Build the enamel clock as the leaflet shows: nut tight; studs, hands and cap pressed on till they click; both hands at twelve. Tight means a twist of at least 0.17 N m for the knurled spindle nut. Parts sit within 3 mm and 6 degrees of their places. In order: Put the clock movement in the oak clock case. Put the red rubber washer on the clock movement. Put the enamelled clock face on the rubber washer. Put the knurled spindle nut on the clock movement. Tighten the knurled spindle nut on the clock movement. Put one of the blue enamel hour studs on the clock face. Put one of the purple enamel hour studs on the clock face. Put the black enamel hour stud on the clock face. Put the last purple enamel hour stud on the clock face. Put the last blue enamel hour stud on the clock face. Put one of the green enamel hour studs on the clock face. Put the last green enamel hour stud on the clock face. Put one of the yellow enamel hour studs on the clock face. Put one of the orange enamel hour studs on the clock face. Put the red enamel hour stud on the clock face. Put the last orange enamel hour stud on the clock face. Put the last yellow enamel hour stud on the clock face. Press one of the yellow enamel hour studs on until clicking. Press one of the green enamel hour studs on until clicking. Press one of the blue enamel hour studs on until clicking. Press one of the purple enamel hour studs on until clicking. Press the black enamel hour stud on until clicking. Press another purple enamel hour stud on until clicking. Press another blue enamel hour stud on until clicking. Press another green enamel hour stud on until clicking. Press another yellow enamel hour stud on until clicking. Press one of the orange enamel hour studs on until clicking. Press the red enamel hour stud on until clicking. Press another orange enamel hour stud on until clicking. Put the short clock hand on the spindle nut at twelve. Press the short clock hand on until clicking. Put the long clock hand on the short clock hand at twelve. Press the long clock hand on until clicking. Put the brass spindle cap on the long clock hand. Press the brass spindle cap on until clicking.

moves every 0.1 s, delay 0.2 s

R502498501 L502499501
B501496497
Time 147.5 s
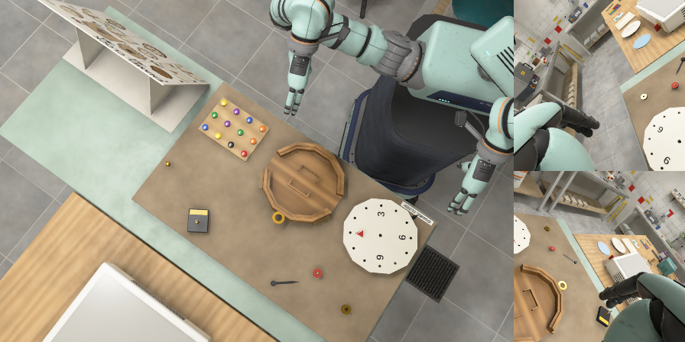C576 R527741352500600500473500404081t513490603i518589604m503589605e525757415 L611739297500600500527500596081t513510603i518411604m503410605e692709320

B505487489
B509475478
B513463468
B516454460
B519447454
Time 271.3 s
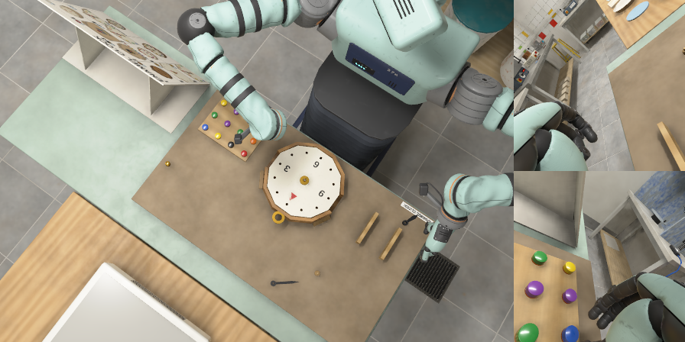C576 R501807363499600500472499596024t512521605i518557605m503558606e469747397 L608787272500600500527500596024t514486590i513435592m505464562e688733306

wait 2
Rt500499500i499502501m500499499
Rt500493501i499509502m500492494
Rt500482501i497520501m501484481
Rt500473499i496526498m502482469
Rt500475498i496522497m501489467
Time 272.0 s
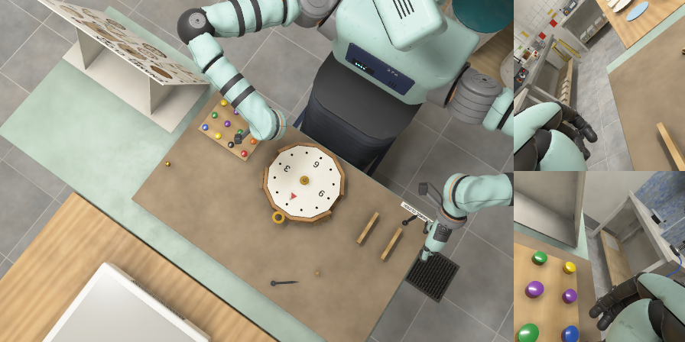C576 R501807363499600500472500596028t512517605i517563607m503552602e469747397 L608787272500600500527500596024t514486590i513435592m505464562e688732306

hold
Rm500498491
Rm500499495
hold
Rt501508500i500495501
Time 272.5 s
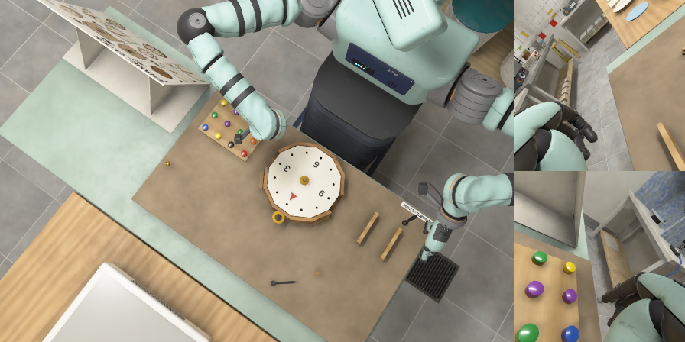C576 R501807363499600500472499596060t512490603i513589604m505537566e469747397 L608787272500600500527500596024t514486590i513435592m505464562e688732306

Rt501512497i500490499
Rt500515491i500489495
Rt500513487i500488488
Rt500511490i500489488
Rt500511494i500490492
Rt501510498i501490497
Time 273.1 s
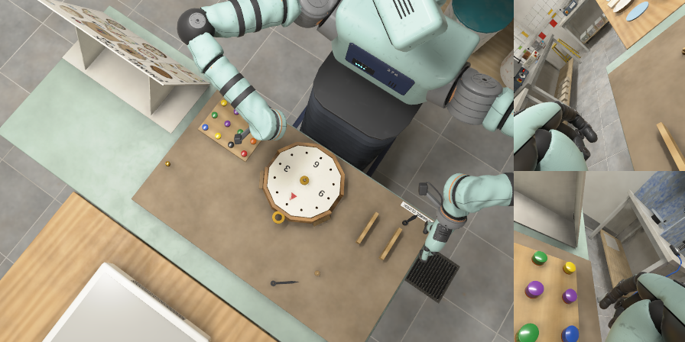C576 R501807363499600500472500596037t513506596i513574599m505537563e469747397 L608787272500600500527500596024t514486590i513435592m505464562e688732306

Rt500505499i500494499
Ri500495500
Ri500496500
hold
Rt500502500
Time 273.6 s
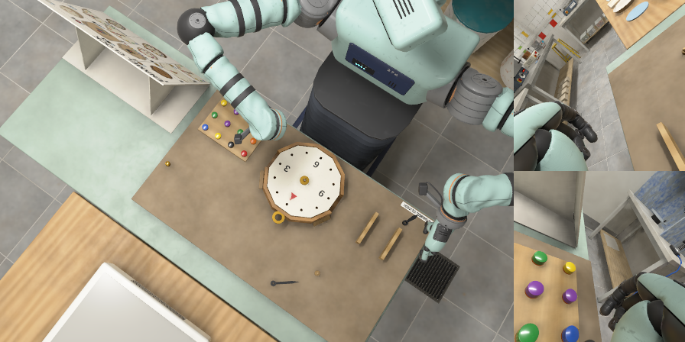C576 R501807363499600500472500596019t513518590i514561592m505537563e469747397 L608787272500600500527500596024t514486590i513435592m505464562e688732306

Rt501500500i500498500
Rt501503499i501496498m501500498
R500503501t501500500i500499500m501500500
R499510502t500502500i500501500
R498516502m500500501
R498518502500499499500
R498517501
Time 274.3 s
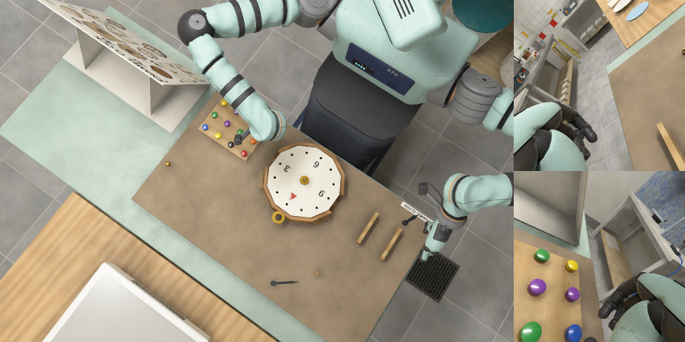C576 R501809363499600500472499596015t514519590i514557591m506537562e468748397 L608787272500600500527500596024t514486590i513435592m505464562e688732306

R499514501
R500509501
hold
hold
Rt500502500i500498500
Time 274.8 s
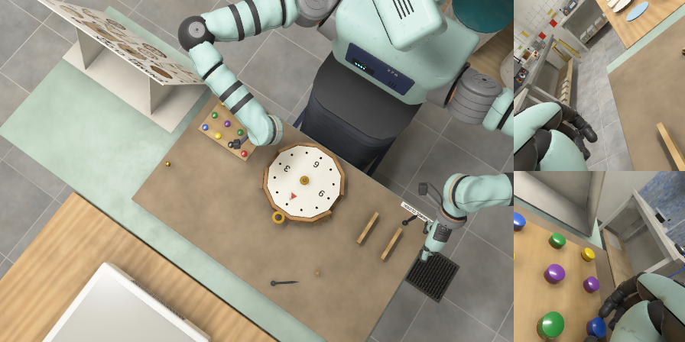C576 R500818363500600501471499596014t514521590i514558591m505537562e468754396 L608787272500600500527500596024t514486590i513435592m505464562e688732306

Rt500505500i500496501
R500498501
R500489501i500496501
R502479499i501495500
R511475490t501501500i501495500
R521477481t501502500i501495500
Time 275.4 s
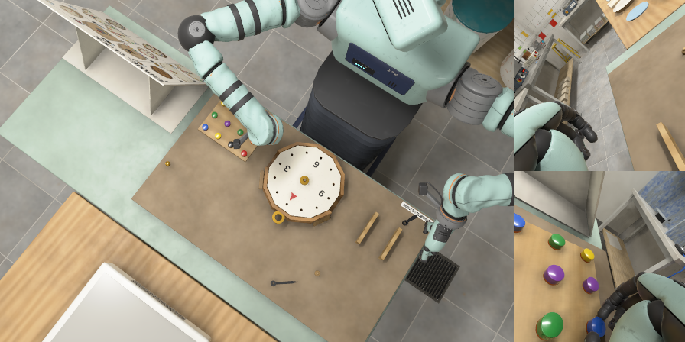C576 R500815363500600500471500596007t514525590i515554592m505537562e468751396 L608787272500600500527500596024t514486590i513435592m505464562e688732306

R530486473t500502500i500495500
R536495469t500503500i500495500
R536499469t500503500i501495500
R534499471499500500500t500504500i501495499
R533499471t500504500
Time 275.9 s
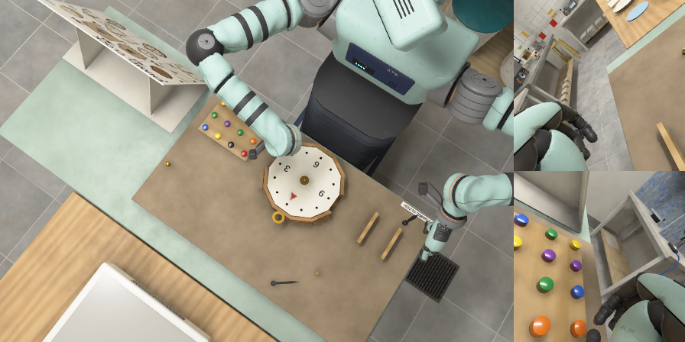C576 R513808352500600501471499596002t515528590i515547592m505537562e475749382 L608787272500600500527500596024t514486590i513435592m505464562e688732306

R532501473t500504500
R523504481t500504500
R513505489t500504500
R505503496t500500499
Rt501504497i501495497m500500499
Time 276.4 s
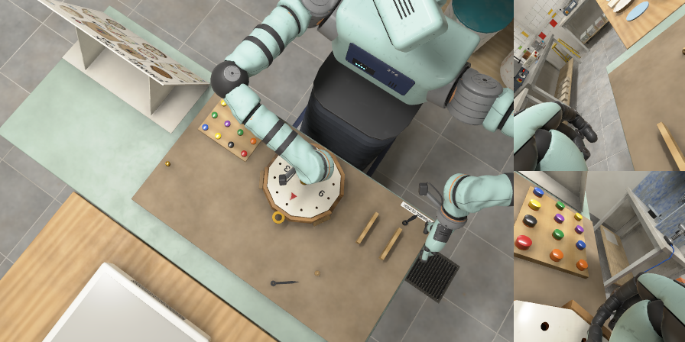C576 R530809337500600501471499596000t515532591i516543591m505537562e489752365 L608787272500600500527500596024t514486590i513435592m505464562e688732306

Rt501508495i501491495m500500497
R500499502t502511494i502490493
R500498502i501491494
R496492505t501505496i500496496
R491486510t500495500i499508500m500500502
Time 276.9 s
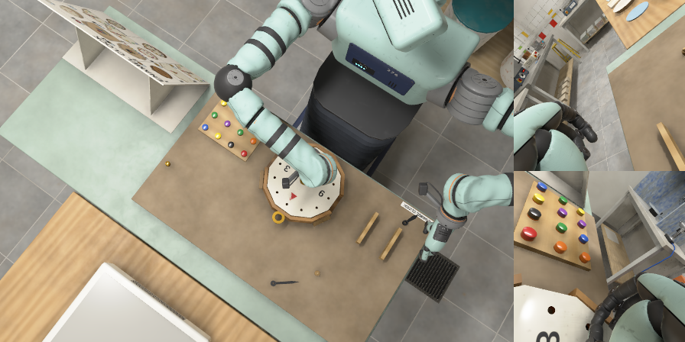C576 R531810335500600500471500596000t514534590i517541591m505537560e491753364 L608787272500600500527500596024t514486590i513435592m505464562e688732306

R480492522t500488501i498516500
R468501532t500487502i498516501
R463505536m500500501
R463506536t500496500
R464507536
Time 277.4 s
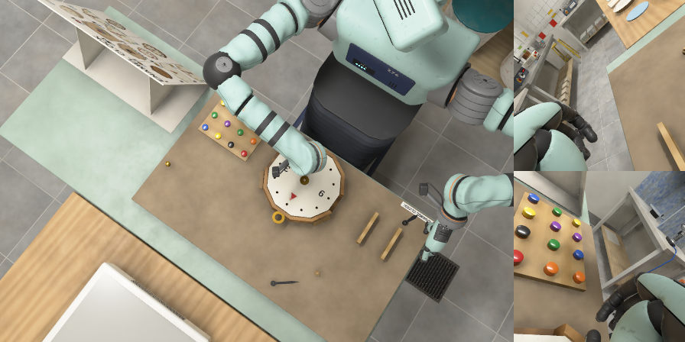C576 R522807344500600500471500596008t514525591i515554591m506537561e482750372 L608787272500600500527500596024t514486590i513435592m505464562e688732306

R465506535e479499541
R471505528
R479503519
R489501510
R497500503
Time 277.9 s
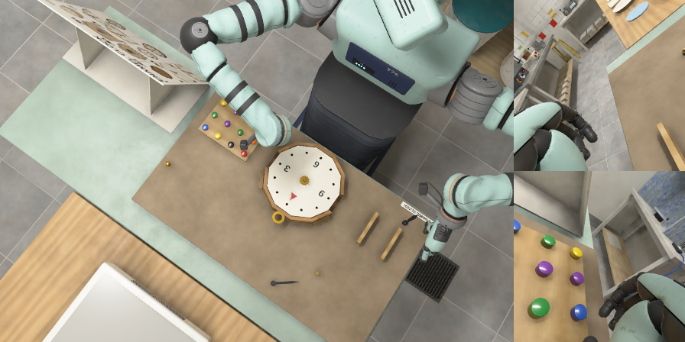C576 R503811362501600500471500596014t514521591i514558591m506537562e469748396 L608787272500600500527500596024t514486590i513435592m505464562e688732306

hold
hold
R499505501
R498511501
R499512501
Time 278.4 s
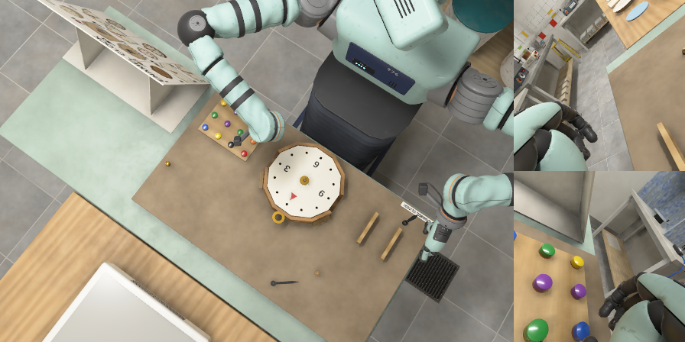C576 R501812363500600500471500596014t514521591i514558591m506537562e468749397 L608787272500600500527500596024t514486590i513435592m505464562e688732306

R500511501
R500506501
hold
hold
Rt500503500i500498501
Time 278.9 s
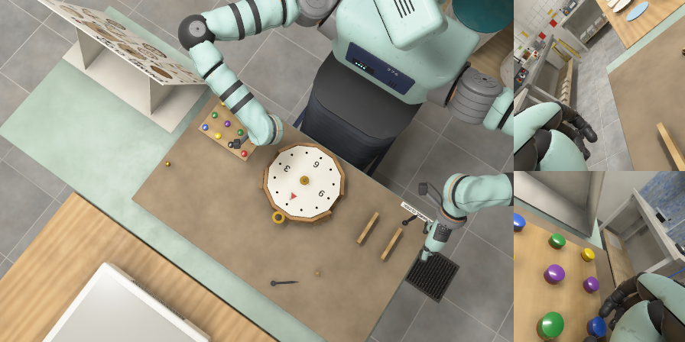C576 R500818363500600500471500596014t514521591i514558591m506537562e468752396 L608787272500600500527500596024t514486590i513435592m505464562e688732306

R500499501500501500500t500505500i500496501
Ri500495500
Ri501495500
Ri501495500
Rt500501500
Rt500501498i500497498
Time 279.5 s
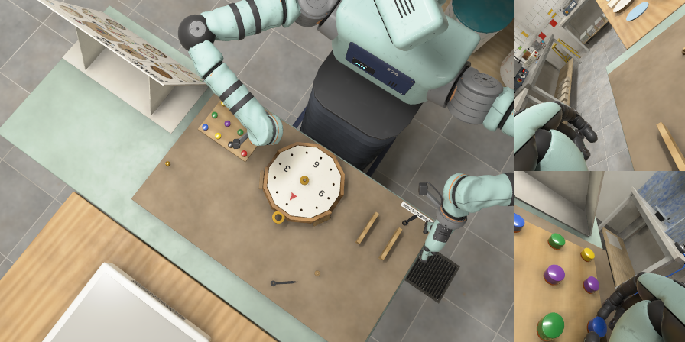C576 R500818363500600500472500596008t514525591i515554592m506537562e468752396 L608787272500600500527500596024t514486590i513435592m505464562e688732306

Rt501505497i501494496m500500498
Rt501509495i501491494m500500497
Ri502492496
Rt501511496i502490496m500500497
Rt501509497i502491497
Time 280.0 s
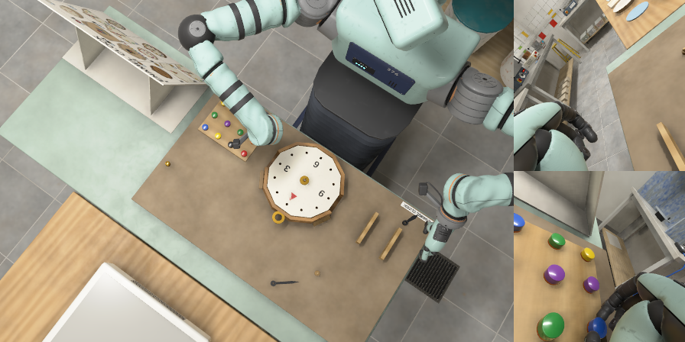C576 R500818363500600500472500596006t515525590i515551591m506537560e468752396 L608787272500600500527500596024t514486590i513435592m505464562e688732306

Rt500505498i500494498m500500497
Rt500504498i500495498
Rm500500497
hold
R499499501m500500498
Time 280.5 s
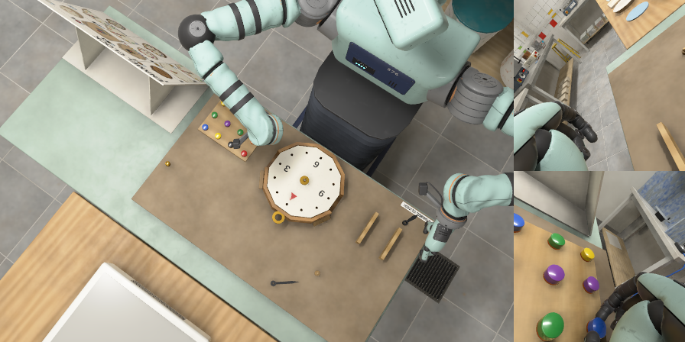C576 R500818363500600500472500596006t515525590i515551592m506537556e468752396 L608787272500600500527500596024t514486590i513435592m505464562e688732306

hold
Rt501505498i501495497m500501498
hold
hold
R500489501i501494497
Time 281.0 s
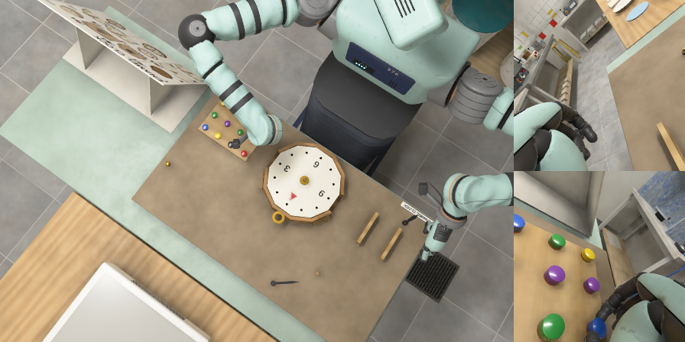C576 R500818363500600500472500596006t514525590i515551592m506537553e468752396 L608787272500600500527500596024t514486590i513435592m505464562e688732306

R502478499
R511475491
R521477482t500506498
R530486474
R535495470
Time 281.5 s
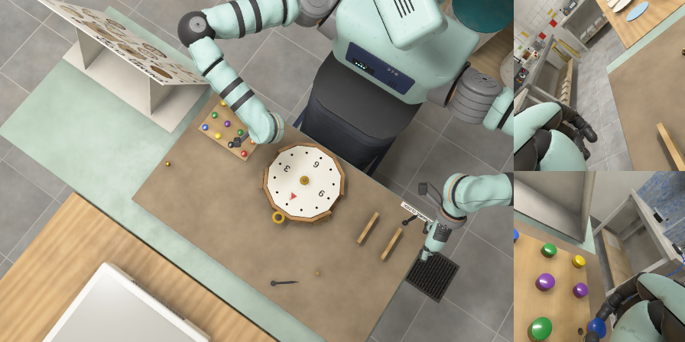C576 R502811362500600500472500596007t515525590i515551592m506538552e469748395 L608787272500600500527500596024t514486590i513435592m505464562e688732306

R536498468t500507497i501493497
R536498468t501508497i502492496e527510460
R534498469t501509496
R531499471t501510496i502490495
R522502481i501490494
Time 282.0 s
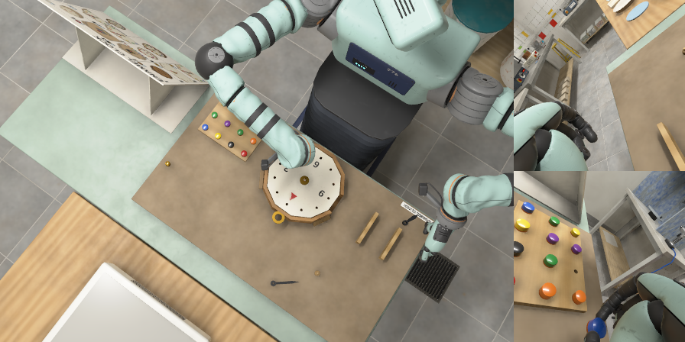C576 R520807345500600501472499596007t515525590i515551592m506538552e481749374 L608787272500600500527500596024t514486590i513435592m505464562e688732306

R512506492t501511495i501489494
R504505498t501510496i502490495
Rt500506497i501494497
R500499501t500505498i501495498
hold
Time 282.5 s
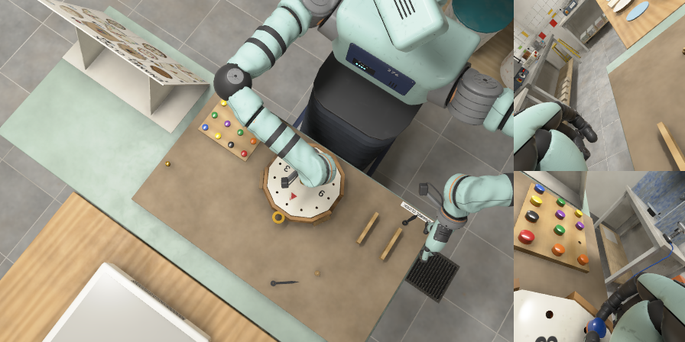C576 R530809336500600501472499596007t515525590i515551592m506538552e490752364 L608787272500600500527500596024t514486590i513435592m505464562e688732306

hold
R499500503
R498502504
R498502502
R499501500t501506498i501494497
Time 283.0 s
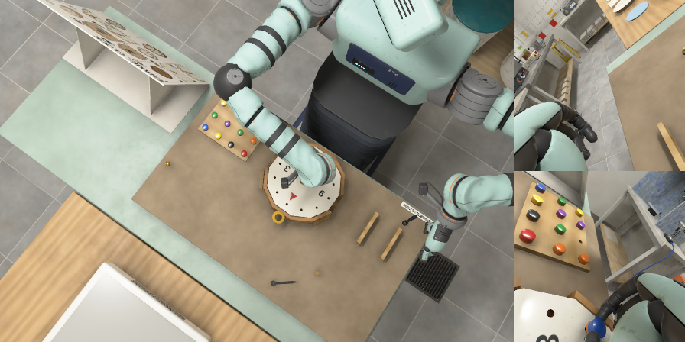C576 R530809336500600500472500596007t515525590i515551592m506538552e490752364 L608787272500600500527500596024t514486590i513435592m505464562e688732306

R501500501
R501500502i501493497
R500500502
R499500502
hold
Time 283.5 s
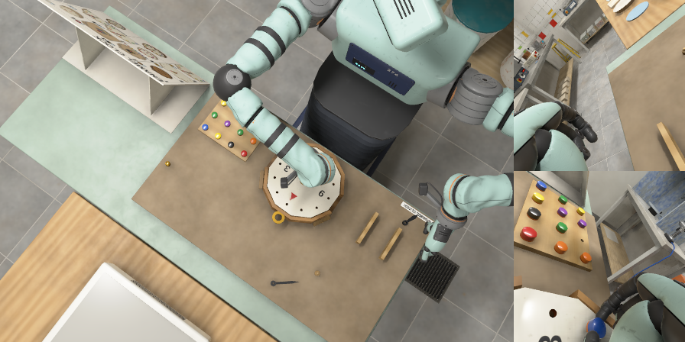C576 R530811336500600500472500596007t515525590i515551592m506538552e490753364 L608787272500600500527500596024t514486590i513435592m505464562e688732306

R499499501
hold
R500500501
hold
R500500501
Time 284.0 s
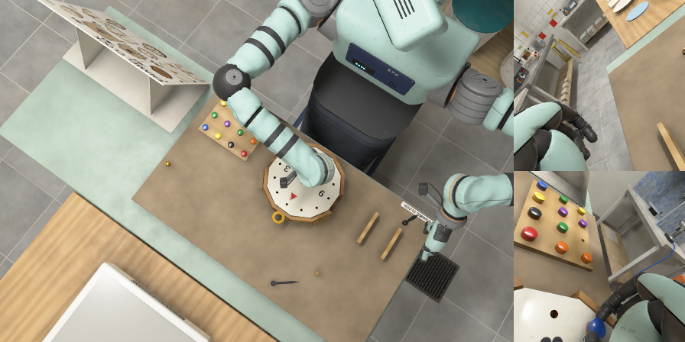C576 R530811336500600500472500596007t515525591i515551592m506538552e490753364 L608787272500600500527500596024t514486590i513435592m505464562e688732306

Rt500508497i501492496
Rt501509496i502491495
R499500501t501510496i502490495
Rt501511495i502489494
Rt501509497i502492496
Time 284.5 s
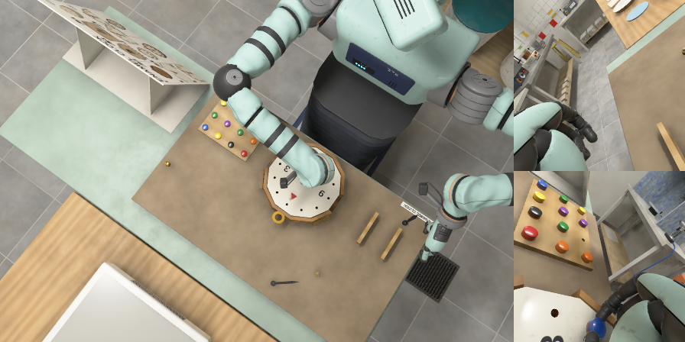C576 R530811336500600500472500596007t515525591i515551592m506538552e490753364 L608787272500600500527500596024t514486590i513435592m505464562e688732306

Rt500503499i500497499
Rt500499500i500501500
Rt500498500
Rt500497500i500502500
Rt500497500i500503500
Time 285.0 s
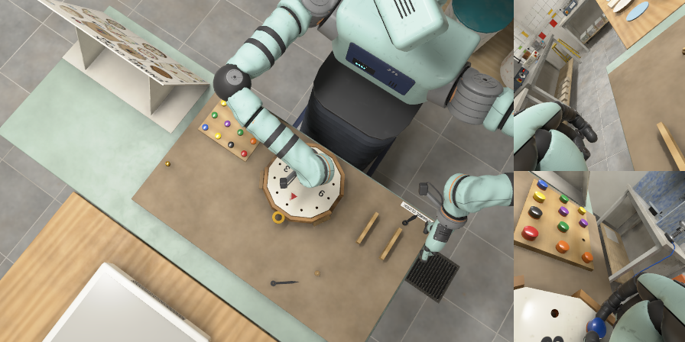C576 R530811336500600500472500596007t515525591i515551592m506538552e490753364 L608787272500600500527500596024t514486590i513435592m505464562e688732306

Rt499495500i499507500m500500502
Rt499498500i499508500m500499505
R500499502i499507500m500498506
Rm500499506
R500497502m500500505
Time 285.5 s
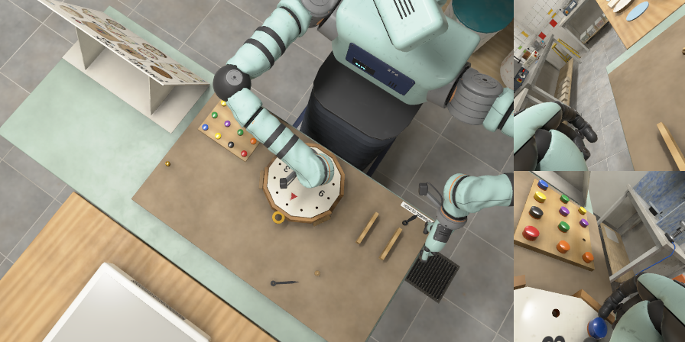C576 R530811336500600500472500596015t514520591i514559591m506537556e490753364 L608787272500600500527500596024t514486590i513435592m505464562e688732306

R499487503
R495478507i500499500
R480481519i500498500m500500501
R465490530i500497500
R458497536i500498500e468494540
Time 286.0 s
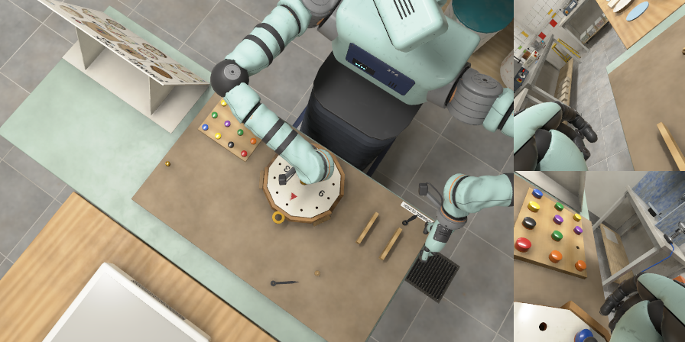C576 R528806338500600500472500596016t514520591i514561591m506536562e489750366 L608787272500600500527500596024t514486590i513435592m505464562e688732306

R457499539e471495543
R458499539e475491545
R459499537e480489545
R461503536e484492544
R465508534e487496542
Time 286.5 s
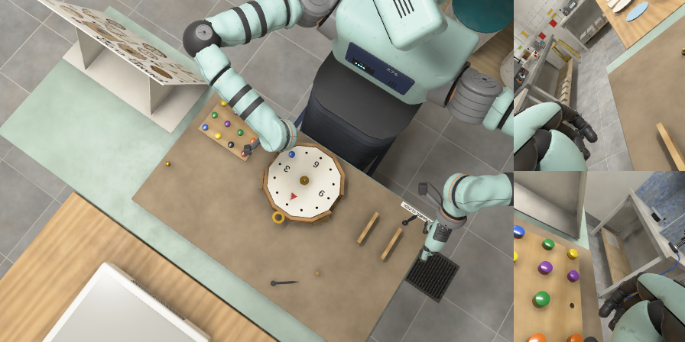C576 R505804357500600499472501596015t514520591i514558591m506536562e473745388 L608787272500600500527500596024t514486590i513435592m505464562e688732306

R475514525
R486517515
R494511507
hold
hold
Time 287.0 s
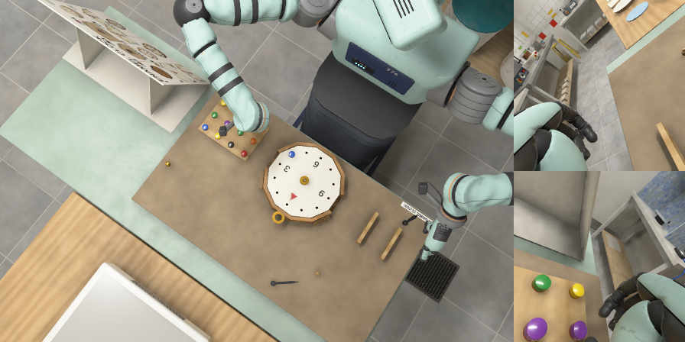C576 R491811370500600500472500596015t514520591i514558591m506536562e466745407 L608787272500600500527500596024t514486590i513435592m505464562e688732306

hold
R499506501
R497513501500499500500
R498514502
R500511502
